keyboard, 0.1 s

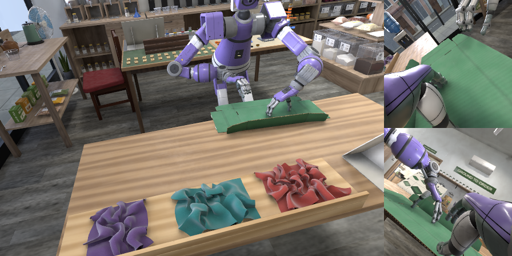R 256 605 1184, 33 70 -64, 32 -72 -62, 49, tips 15 17 124, 21 79 125, 4 81 125, -12 81 122. L 401 643 1040, -2 100 -1, 99 2 16, 96, tips 15 9 123, 21 -106 124, 4 -106 125, -13 -107 122. Base. Camera 658, -4 57 82, 100 7 0

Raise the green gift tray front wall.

R> d1 f14 w1 k1 q1 l1 x6 thumb 0 -12 2 index 0 6 1 middle 0 2 1 L> x11
